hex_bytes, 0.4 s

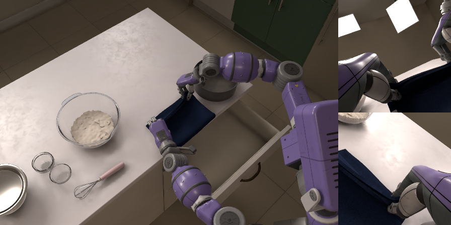R 75 1107 846, 6 98 -19, -87 14 47, 0, tips 14 38 125, 20 53 126, 3 52 126, -13 49 122. L -41 1092 700, -19 69 70, 41 71 -58, 1, tips 14 -39 126, 20 -54 127, 5 -54 126, -12 -49 120. Camera 2047, 0 82 57, 100 0 0

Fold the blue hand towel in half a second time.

8018467D48008008007427EE60184A80B9B78217FD94481180693D7F17F482081C8087E6807FFF800800800800800800800800800800800800
